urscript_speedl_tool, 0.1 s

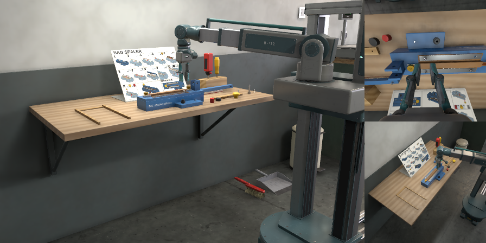R 6 272 1764, 0 100 0, -82 0 -58, 22. Base. Camera 1227, 0 27 96, 100 1 0

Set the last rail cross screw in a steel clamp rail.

speedl(in_tool([0.000, 0.000, 0.000, 0.00, 0.00, 0.00]), a=5)
rq_move(197)
set_base([0.000, 0.000, 0.00])
